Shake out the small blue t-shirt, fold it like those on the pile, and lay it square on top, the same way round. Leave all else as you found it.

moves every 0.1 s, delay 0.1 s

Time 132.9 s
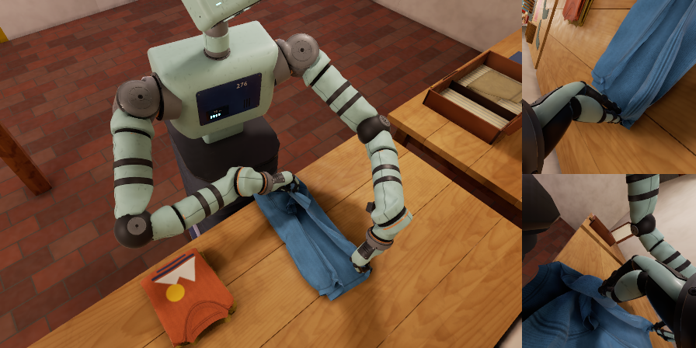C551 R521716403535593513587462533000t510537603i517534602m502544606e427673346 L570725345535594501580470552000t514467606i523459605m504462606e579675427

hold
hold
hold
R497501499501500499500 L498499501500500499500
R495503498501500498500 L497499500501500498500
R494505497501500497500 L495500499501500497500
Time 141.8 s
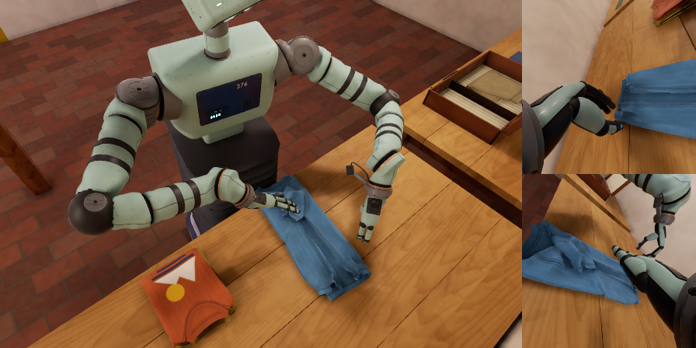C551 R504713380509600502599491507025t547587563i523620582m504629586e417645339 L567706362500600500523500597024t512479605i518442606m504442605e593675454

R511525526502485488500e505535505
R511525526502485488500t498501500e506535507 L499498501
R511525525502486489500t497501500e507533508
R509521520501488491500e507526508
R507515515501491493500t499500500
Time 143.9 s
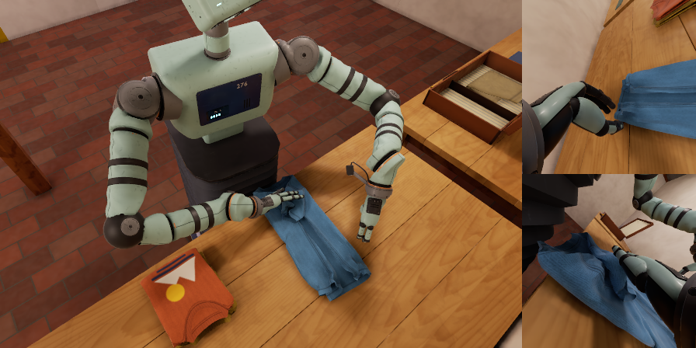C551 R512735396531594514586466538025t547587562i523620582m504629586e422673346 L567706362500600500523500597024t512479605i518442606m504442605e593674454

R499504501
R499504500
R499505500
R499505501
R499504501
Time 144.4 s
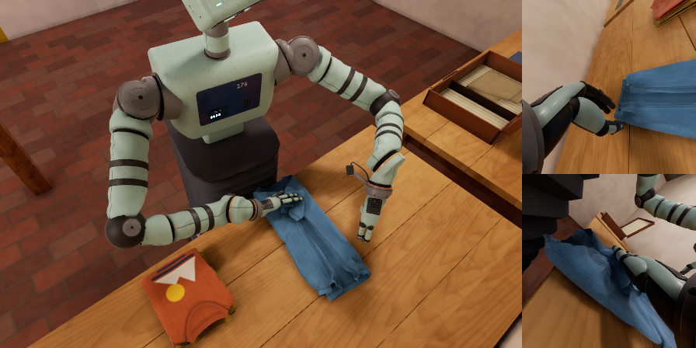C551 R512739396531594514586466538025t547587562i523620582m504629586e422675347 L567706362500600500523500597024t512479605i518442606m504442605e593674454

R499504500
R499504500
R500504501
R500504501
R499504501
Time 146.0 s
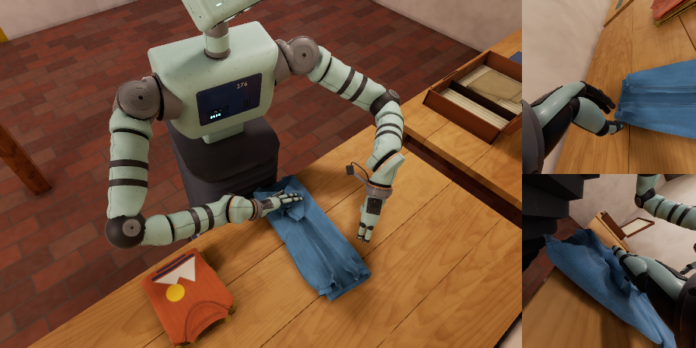C551 R512736396531594514586466538025t547587562i523620582m504629586e421674346 L567706362500600500523500597024t512479605i518442606m504442605e593674454

R499471496499511504500
R498474492499513504500
R497475488499513504500
R497478483499513505500
R497481480499513505500e499482494
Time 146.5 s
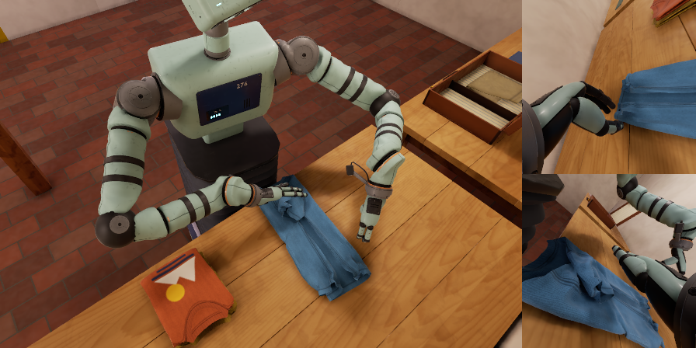C551 R512721392526596507594473520025t547587562i523620582m504629586e419668344 L567706362500600500523500597024t512479605i518442606m504442605e593674454

R496485477499514505500
R496488475499513505500
R496492478499510504500
R497496484499507502500
R498498492
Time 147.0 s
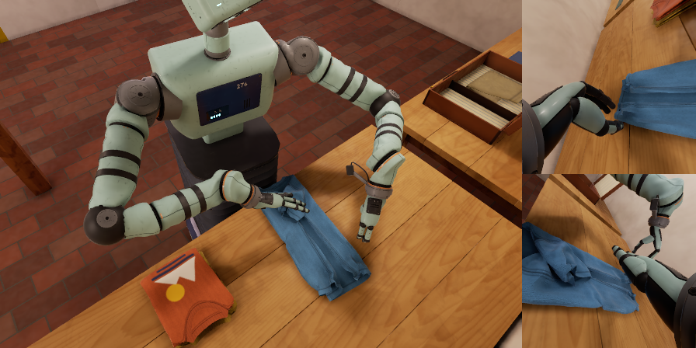C551 R510714379518598500598482497025t547587562i523620582m504629586e417660341 L567706362500600500523500597024t512479605i518442606m504442605e593674454

hold
hold
hold
Rt503498501i500499501
Rt516484510i498492508m500495505
Rt518460526i497483516m500484513
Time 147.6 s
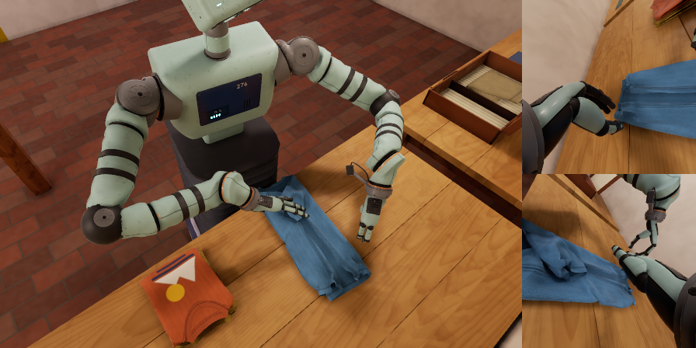C551 R510714377518598499598482495025t548586563i523620582m504629586e416659341 L567706362500600500523500597024t512479605i518442606m504442605e593674454

Rt500436538i496475519m500470517
Rt464422535i497476516m500469514
Rt454436520i498483509
Rt461463506m500488502
Rt481480497m500494501
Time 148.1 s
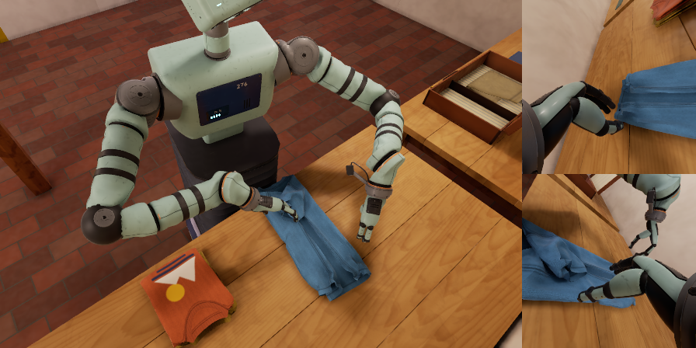C551 R510714377518598499598482495078t528502606i518591604m504594605e416659341 L567706362500600500523500597024t512479605i518442606m504442605e593674454

Rt492491497
Rt494495498 B500500505
B500500519
B500500536
B500500547
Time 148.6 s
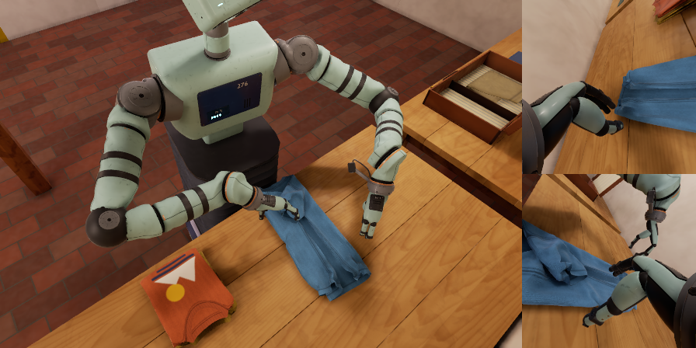C551 R513714379518598500598482499081t513490603i518589604m504590605e419659340 L570706366500600500519500598024t512479605i518442606m504442605e593674457

B500500549
B500500540
B500500523
hold
hold
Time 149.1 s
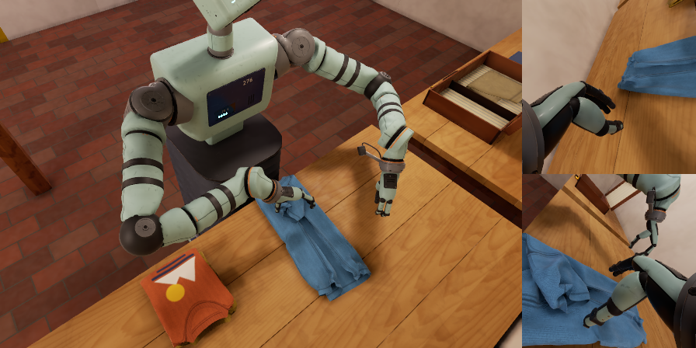C551 R523714386517598502598483512081t513490603i518589604m504589605e437659335 L582706382500600500506500600024t512479605i518442606m504442605e592674476

hold
hold
hold
hold
hold
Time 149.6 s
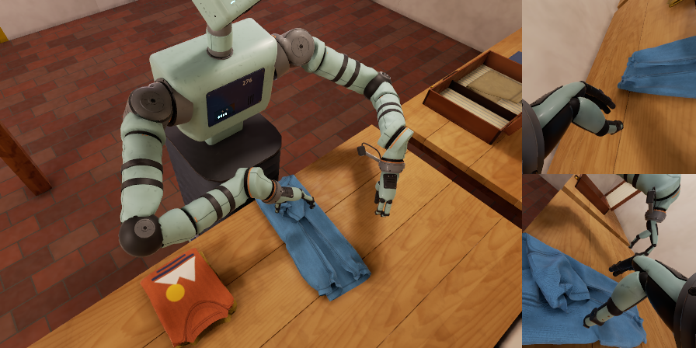C551 R523714386517598502598482512081t513490603i518589604m504589605e437659335 L582706381500600500506500600024t512479605i518442606m504442605e592674476

hold
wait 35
R502500493500503501500t500505502i500498501m500498500 L497500495500499500500t500501500i500499500m500499500
R505501483501507503500t500513501i500493501m500493500 L495503489501498500500t500503500i500496500m500497500
R510502471501512504500t500517501i500488501m500488500 L493507481502497500500
R513503462501516505500t500513500i500487500m500488500 L491509475502496500500t500503500
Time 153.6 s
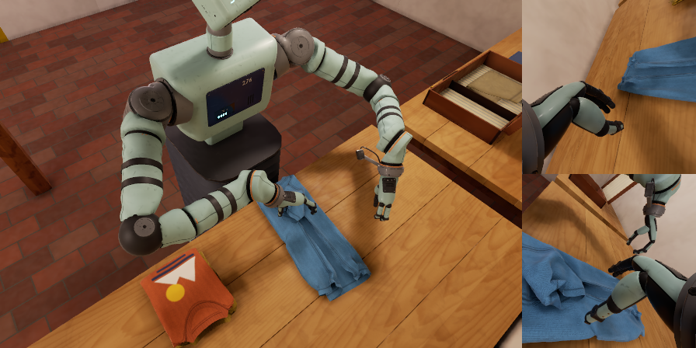C551 R525715381514599502599485505075t513497605i518584605m504585605e438659334 L581708378500600501504499600027t512481605i518440606m504441605e591675474

R514504458502517506500t500510500i500489500m500488500 L490509473503496500500i500499500m500499500
R515503458502518507500t500511500i500489500m499488500 L489509473503496499500
R515503458501518507500t500511500i500488500m499488500e515491501 L489509473502496499500
R514503459501517506500t500505500i500490500m500489500e516492501 L489509473502496500500
R514503459501517506500t500503500i500495500m500495500e517494502 L489510473502495500500
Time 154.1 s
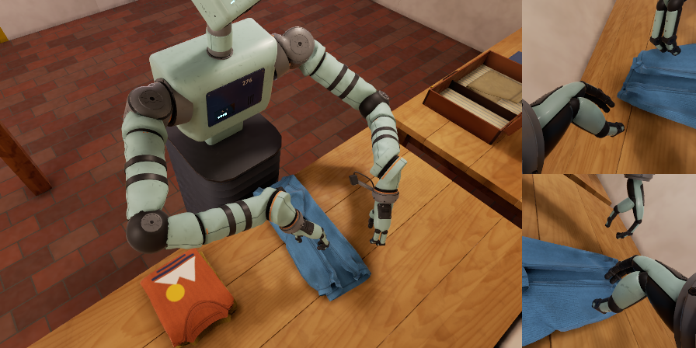C551 R533718357503600503596498472039t513515605i518566605m503567605e443655334 L575714363499600507496493600031t512483605i518439606m504439605e586677457

R515504458501518506500t500499500i500499500m500499500e520497504 L490510472502495499500
R515503458501518506500t501507499i500495499m500498499 L490509472502496499500
R514503460501517506500t500501500i500499500m500498500 L490509474502496500500
R511502469500513505500t500505499i500496499 L492507480501497500500
R507501480499509503500t500499500i500501500 L494503487500498499500
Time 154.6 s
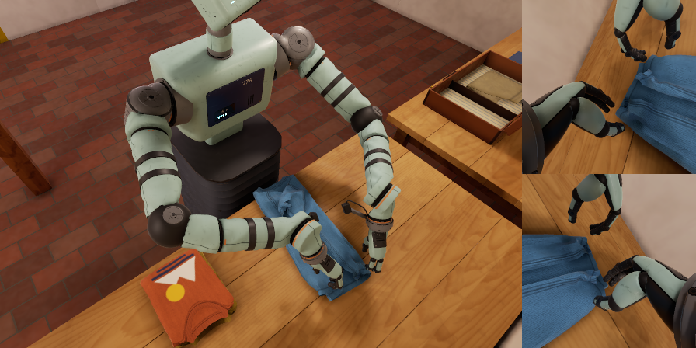C551 R541721335492599508581511443030t513518604i518560605m503562605e453652337 L571720347498599512488488599031t512483605i518439606m504439605e577677440

R503500491t500499500 L496501495
R500499498499501500500
L499498501
hold
hold
R501500500 L500500499
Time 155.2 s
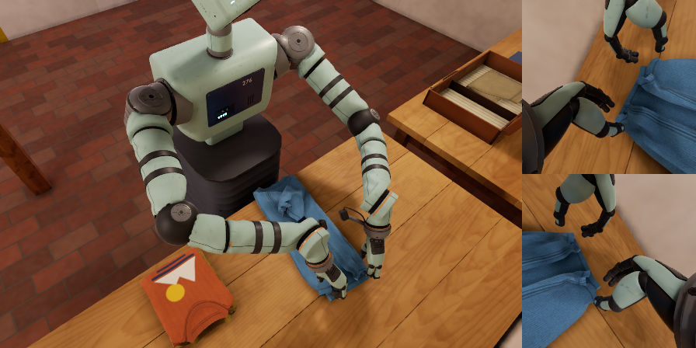C551 R543721331491599507578512438031t513518604i518561605m503561605e457653338 L569721345499599512487488598031t512483605i518439606m504439605e574677436

R503502499 L501502498
R504504498 L501505497
R504506497 L501506496
R504508497500500500500 L502507496
R503508498 L501508497500499500500
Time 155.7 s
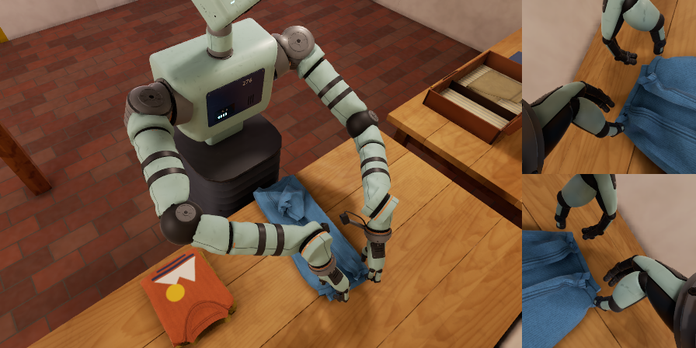C551 R545724329490599507578512438031t513518604i518561605m503561605e459655339 L570724343499599512487488598031t512483605i518439606m504439605e573677435

R502507499 L499508499
R501508501 L499508500
R499508501 L500508501
R499508501 L500508501
R499507501 L499506501
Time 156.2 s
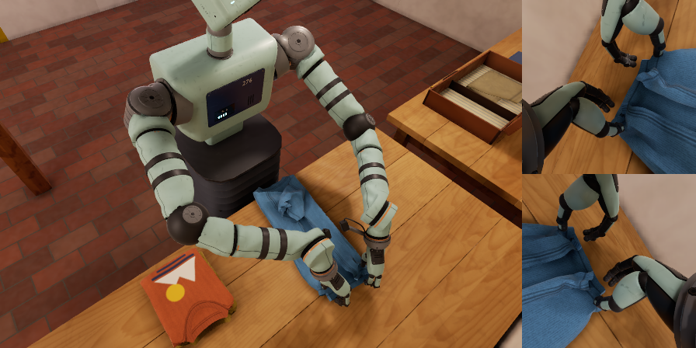C551 R546729328490599508578512438031t513518604i518561605m503561605e461658341 L571729342498599512486488598031t512483605i518439606m504439605e570679433

R499505501 L499504501
hold
hold
hold
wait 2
R499500501 L499500501
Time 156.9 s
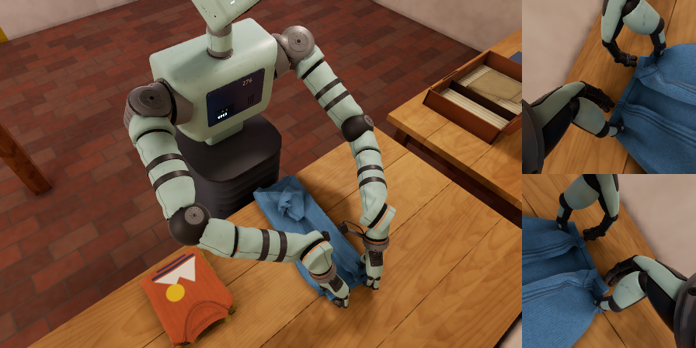C551 R546732328490599507578512438031t513518604i518561605m503561605e461660341 L571732342499599512486488598031t512483605i518439606m504439605e570680433

L499501502
R499500501 L499502502
R499500501 L500502502
R499500501 L500501502
R499500501 L500501502
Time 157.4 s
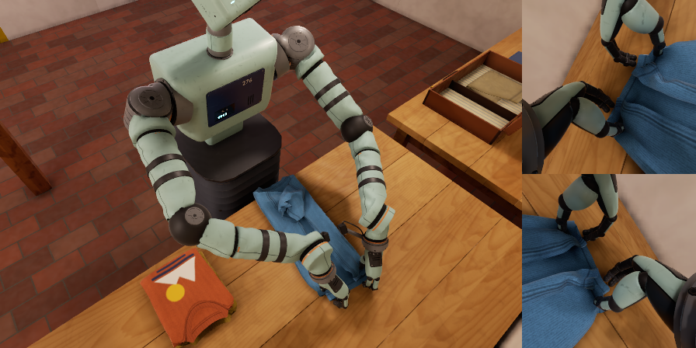C551 R546733328490599507578512438031t513518604i518561605m503561605e461660342 L571733342498599512486488598031t512483605i518439605m504439605e569680433

R499500501 L500502502
R500501501
hold
R499501501
hold
Ri500501501
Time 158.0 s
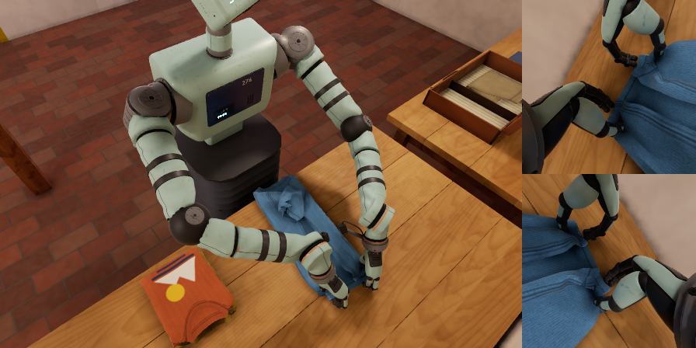C551 R546733329491599507578512438030t513518604i518560605m503561605e461661342 L571733342498599511486489598031t512483605i518439605m504439605e569680433

Rm500501500
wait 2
Rt500504500i500495500m500495500 Lt500494500i500505500m500505500
R499502501500500500500 L500502502500500500500
Rt500504500i500495500 Lt500494500
R498502502499500499500t500504500i500494500m500495500 L500503502500500500500t500495500i500506500m500505500
Rt500504500i500494500m500495500 L499503502499500500500t500495500i500506500m500505500
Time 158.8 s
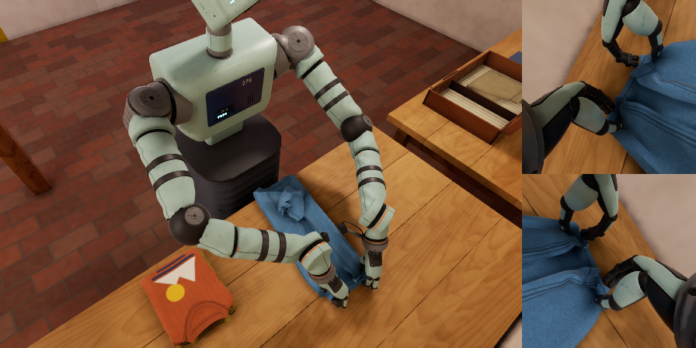C551 R546733328492599507578510438023t513521604i518557606m503557605e461661342 L571733342498599510486490599022t512478605i518442605m504444605e569680434

R498502502499500500500t500504500i500494500m500495500 L499503503499500500500t500494500i500506500m500505500
R499503501499500499500t500504500i500493500m500495500 L500503503499501500500t500494500i500507500m500505500
Rt500504500i500493499m500495500 L500503502t501493499i500507499m500505500
R499503501500500499500t500505500i500493499m500495500 L500503501499500500500t501498499i500507499m500505500
R499503501499500499500t500505500i500493499m500495500 L500504501i500506500m500505500
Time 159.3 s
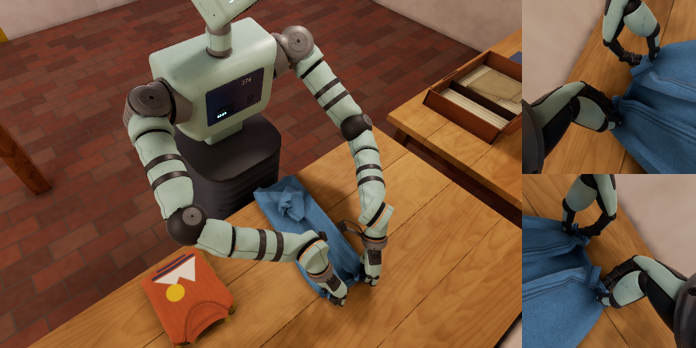C551 R546733329494600505578507438012t513525605i518549606m503549605e460662341 L570733342499600508487492599010t512473605i518450605m504451605e570681435

R499503500t500501500i500495500m500495500 L500504500499500499500i500505500m500505500
Ri500495500m500495500 L500504500499500499500i500506500m500506500
Ri500494499m500494500 L500504501499500500500t500499500i500507499m500506500
Ri500494498m500494499 Li500507498m500507499
Rt500507498i499495498m500498498 Lt501493498i499506498m500503498
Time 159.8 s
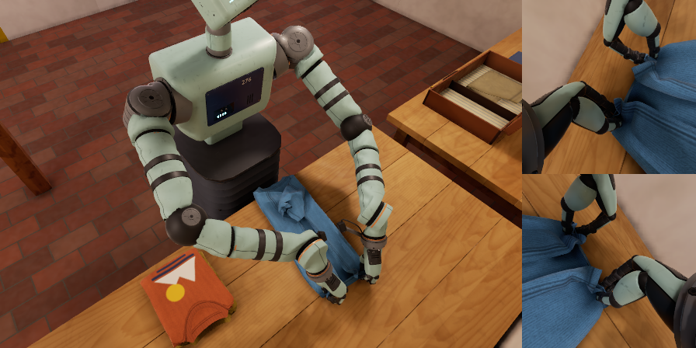C551 R546733329495600504578507438005t513525605i518543606m503542606e460662341 L571733342499600506487494599005t513475605i518456606m504457606e570682436

Rt502520493i498489495m501495496 Lt502480494i498513495m500507496
Rt503531487i497483491m501492495 Lt503469487i497519490m501509494
Rt504533484i498480489m501490494 Lt504467484i497521488m501511493
Lt504467484i497521488
hold
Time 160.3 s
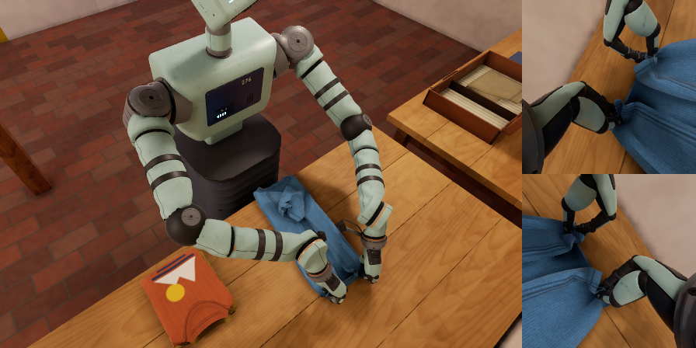C551 R545733329495600504578507438000t513528604i518539604m504541604e460662341 L571733342499600506487494599001t512472604i518459605m503459606e570682436

Lm501512493
Rt504532485m501490495 L500503501
R499500501499500499500 L499500502499500500500
R499496501i497480489 L499497503
R499492502498500498500t504532484m501489494 L499493503498500500500
R498488503498500497500t504533484i497479488 L498488504497500500500
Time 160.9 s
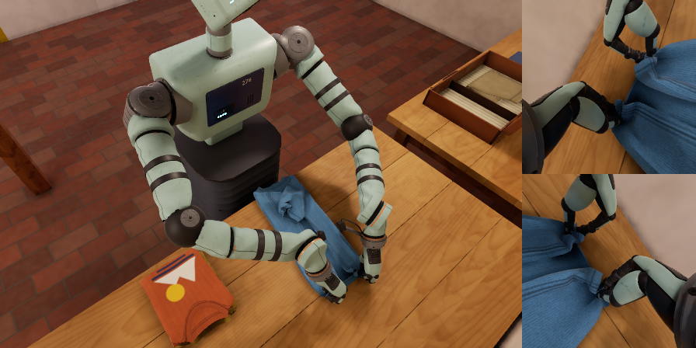C551 R546733329496600504578506438000t513528604i518540605m503540605e459662341 L570733342499600505487495599001t513472604i518459605m504458606e571682437

R497486504498500498500m501488494 L497486505497499500500
R497486504498500498500 L497487505
R498488503 L498489504498500500500
R499491502499500499500t505534483m501488493 L498491503
R499495501 L499495502499500500500
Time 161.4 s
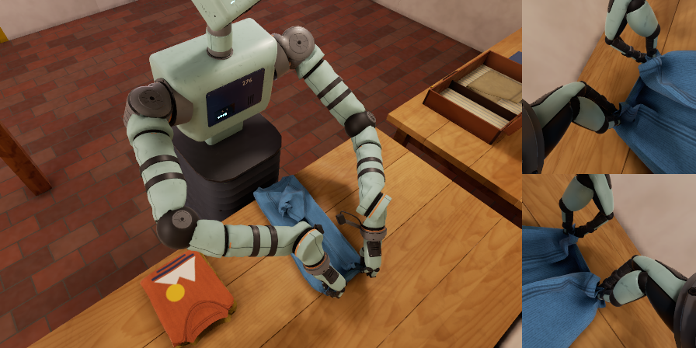C551 R545727330500600500578500438000t512528605i518539604m504540606e456659339 L570727344499600501486499599001t513472604i518459605m504458606e574682440

hold
Rt505535483i497479488
Rm502488493
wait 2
Rm502487492
Rt505536482
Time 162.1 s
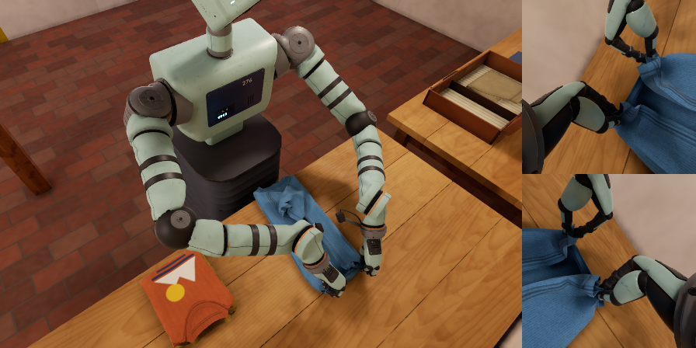C551 R545726330500600500578500438000t511528605i518539604m503540606e455659339 L570726344499600500486500599001t513472604i518459605m504458606e574682441

hold
hold
Rt506536482
hold
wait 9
R498494503500500499500 L499494502
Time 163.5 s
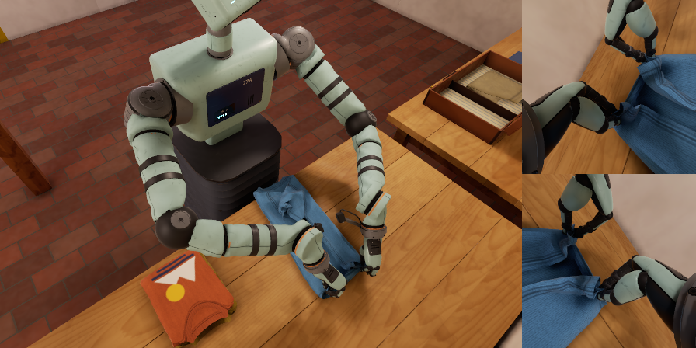C551 R545726330500600500578500438000t511528605i518538604m503539606e455659339 L570726344499600500486500599001t513472604i518459605m504458606e574682441

R496489504499500499500 L498489505499500499500
R495484507499499499500 L496484508498500499500
R494480509499499498500 L495480510498500500500
R493479510498500498500 L495478511498500500500
R493479511 L494479512498501499500
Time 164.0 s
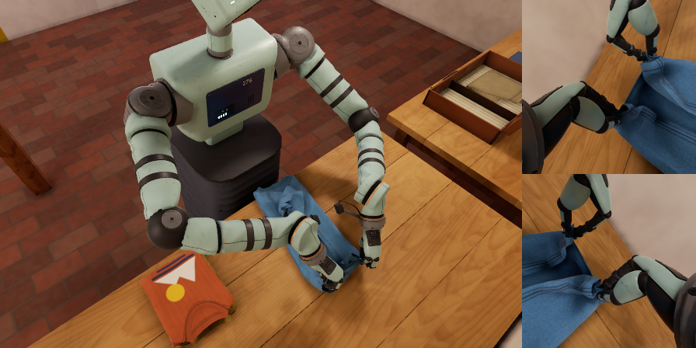C551 R543719333503600498579496438000t511528605i518538604m503539606e452656337 L568719347500600497486503599001t513472604i518459605m504458606e577682444

R492480512499500498500e494488496 L493480513498501499500
R492481513499500498500 L493481514498500500500
R492482515499500499500 L493481515498500500500
R492481516498500499500 L493481516498500500500
R492483518498500498500 L492483517498500500500
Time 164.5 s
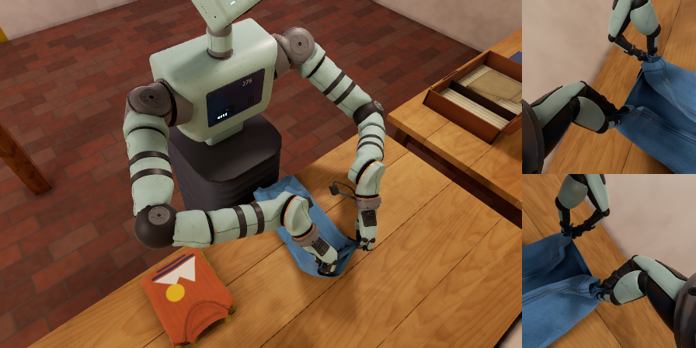C551 R539709340506600495578492438000t511528605i518538604m503539606e448650335 L565709354502600492487508599001t513472604i518459605m504458606e581681450

R492485518499500498500 L492485518498500500500
R492487518499500498500 L492486519498500500500
R491488519498500498500 L492487519497500500500
R491489520 L491489520497500500500
R492490520499500499500 L491490520498500500500
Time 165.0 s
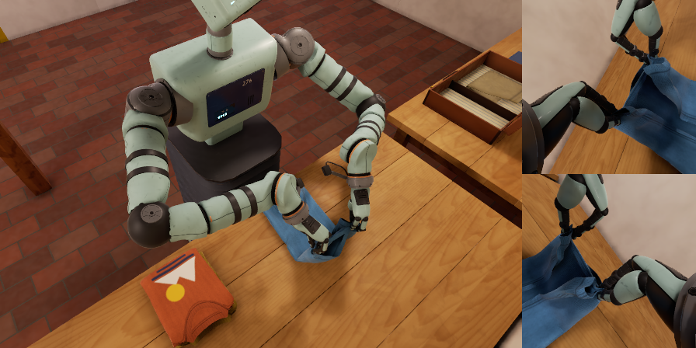C551 R534702350511599492578486439000t511528605i518538604m503539606e446647334 L560702364502599487487513598001t513472604i518459605m504458606e585681457

R493492516499500498500 L493493516499500500500
R495495511499500499500 L495495511499500500500
R497497505
L499498502
R499499501
